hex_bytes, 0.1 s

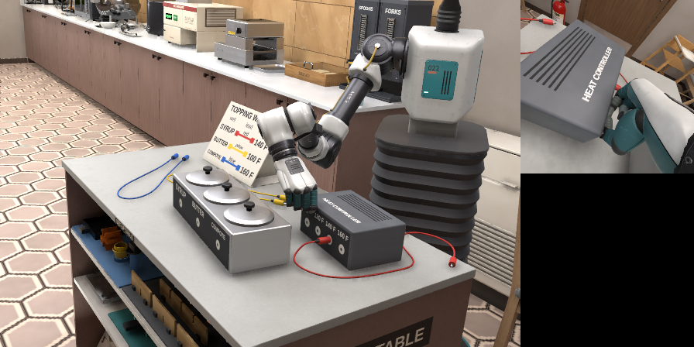R 133 536 1271, 15 99 6, 38 0 -92, 0, tips 17 39 106, 19 50 107, 7 45 62, -10 42 56, -22 41 51. Base. Camera 600, 2 33 94, 100 -5 0

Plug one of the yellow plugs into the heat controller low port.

7CD8057D0800800800FFF7F27AA8217F186281E8007FF81A8017F880E800800800800800800
